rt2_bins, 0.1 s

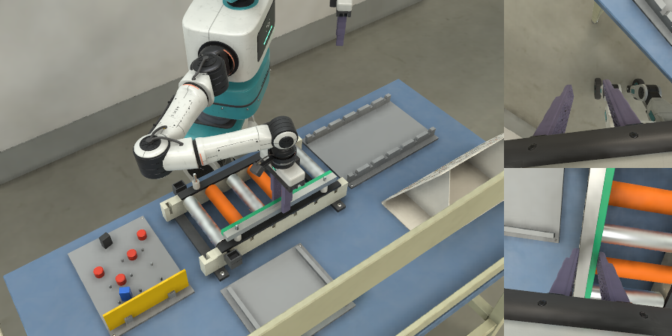R 292 -430 111, 0 0 -100, -76 65 0, 31. L 331 296 159, 0 0 -100, 16 -99 0, 52. Base. Camera 481 -1326 1248, -19 65 -74, 97 26 -2

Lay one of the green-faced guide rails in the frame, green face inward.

0 128 128 128 128 128 128 172 128 128 128 128 128 128 153 128 128 128
